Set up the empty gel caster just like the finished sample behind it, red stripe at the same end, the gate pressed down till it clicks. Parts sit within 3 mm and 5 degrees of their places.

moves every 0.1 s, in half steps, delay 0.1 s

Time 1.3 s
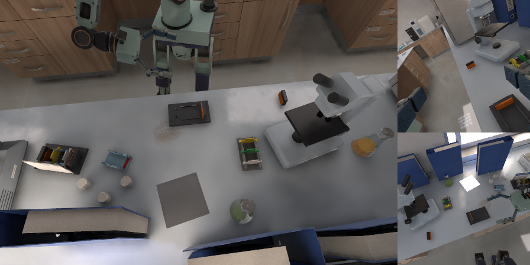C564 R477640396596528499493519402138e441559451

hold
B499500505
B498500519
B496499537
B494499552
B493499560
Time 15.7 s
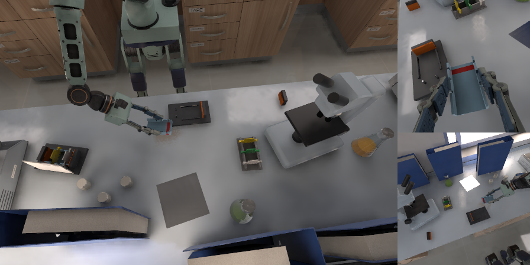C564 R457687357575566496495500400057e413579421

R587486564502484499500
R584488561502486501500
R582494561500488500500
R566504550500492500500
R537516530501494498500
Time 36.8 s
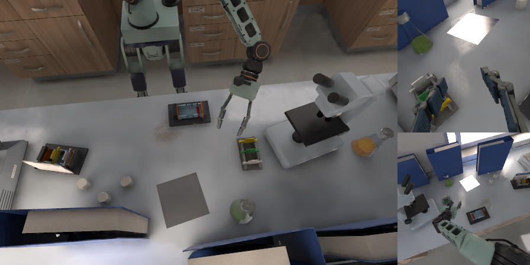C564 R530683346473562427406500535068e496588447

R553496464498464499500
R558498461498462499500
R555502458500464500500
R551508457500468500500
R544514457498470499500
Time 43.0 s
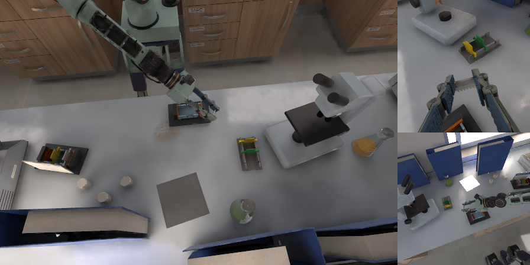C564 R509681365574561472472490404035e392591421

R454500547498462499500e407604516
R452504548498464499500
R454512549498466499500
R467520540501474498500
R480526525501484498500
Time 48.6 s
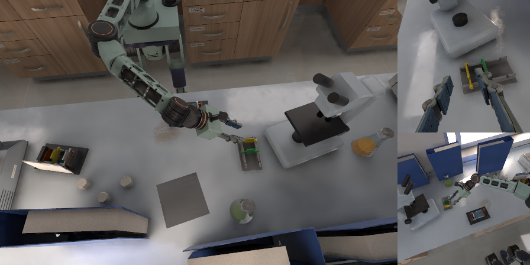C564 R534684343575566507509501400046e420626399

R511514497
R504508499
R502504501
hold
hold
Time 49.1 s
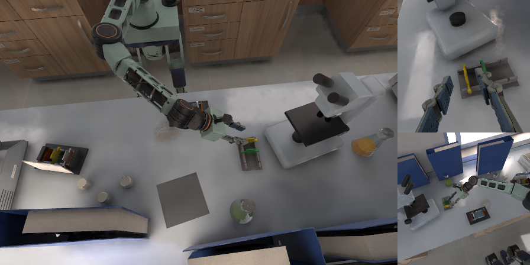C564 R536687343575566506508500400046e423628399

hold
R500500500500500500476
hold
hold
hold
hold
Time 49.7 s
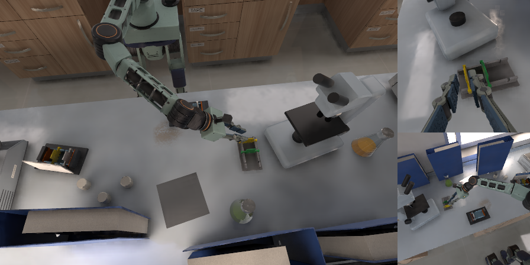C564 R536687343575566506508500400022e423628399

hold
R502504499
R509510499
R515518500
R519524500
R519526500
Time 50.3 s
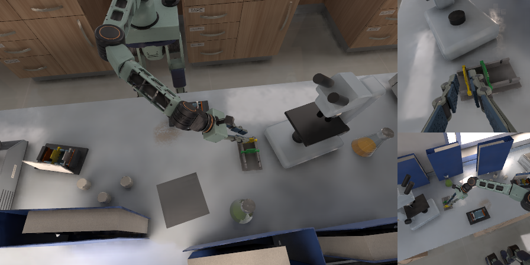C564 R538690343575566506508500400022e425629399

R521526500
R521524500
R516522501
R514516502
R510512501
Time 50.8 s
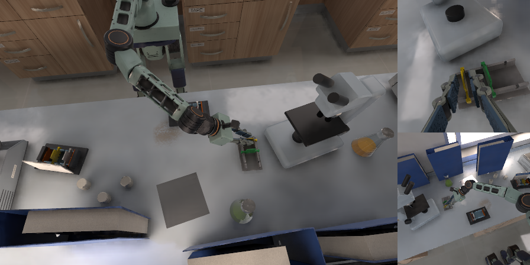C564 R544696343575566506509500400022e431633398

R506508500
R502504499501500498500
hold
R500500500
hold
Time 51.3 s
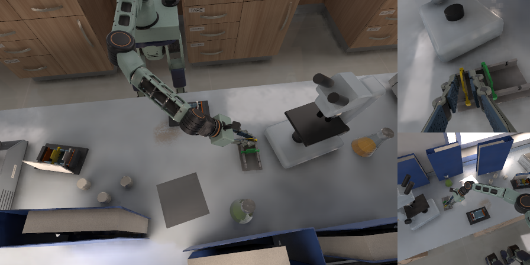C564 R545698343575565507508500400022e432635398

R500500500500500500478
R500500500
hold
hold
hold
hold
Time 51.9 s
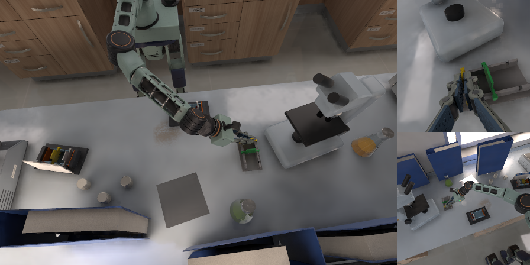C564 R545698343575565507508500400003e432635398

R500496500
R499490502
R499480502
R500468500
R495454503499506502500e480468502
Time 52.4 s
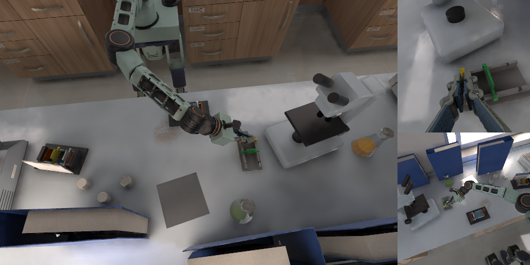C564 R545695343575565506508500400003e431632398

R482442511499518502500
R467438519499528502500
R455444524499534502500
R450458527501536502500
R449472529503534503500
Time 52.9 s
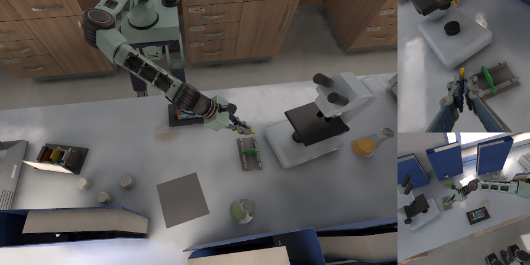C564 R539681346574566491489499401003e418614402

R449480530503534503500
R451486531503536505500
R451490531503538505500e546368577
R453492530501536504500e563382582
R449494529501536504500
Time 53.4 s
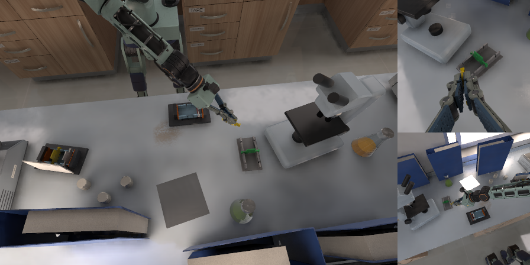C564 R524675355564568466453500412003e421575423

R449496529503538505500
R452498527503538503500e570432578
R454500528501538502500e562448571
R451502529503538505500e557458567
R449506530503538505500
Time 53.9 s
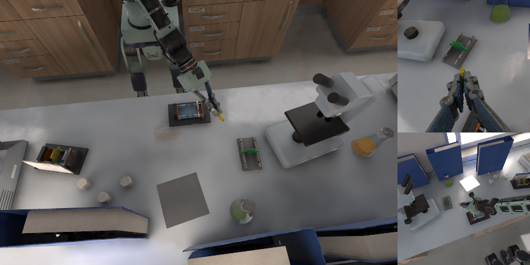C564 R513675362550570449428500431003e434561439

R451506531503536503500
R450508533503536503500
R448510534503538503500
R445516536503538503500
R443524535503536503500
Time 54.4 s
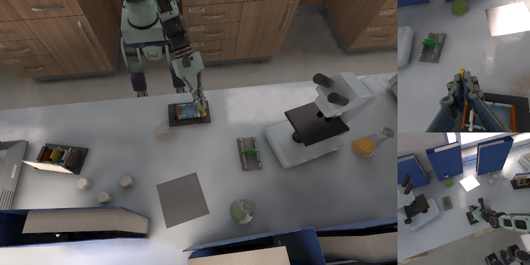C564 R497676371526572435407500463003e447553456

R443532537503534503500
R453536532503530503500
R473538519504520501500
R487534509502512501500
R497524503
